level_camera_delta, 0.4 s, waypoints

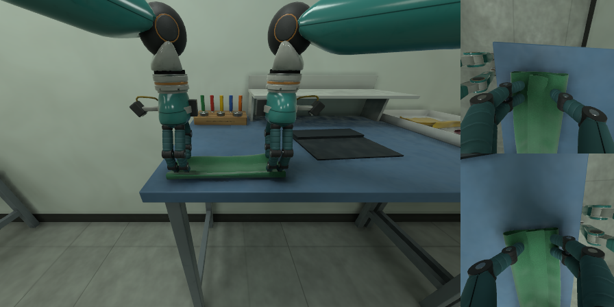R 97 181 309, 0 100 -1, 0 -1 -100, 41, tips 0 -30 145, 12 28 146, -12 28 147. L -107 182 307, 0 100 -1, -1 1 100, 40, tips 0 29 145, 12 -28 146, -12 -28 146. Base. Head 0 29. Camera 1062, 0 48 88, 100 0 0

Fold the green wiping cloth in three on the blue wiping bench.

R499497494480500500501t500500500i500500500m500500500 L500499494480500500501t500501500i500499500m500500500 B500500500
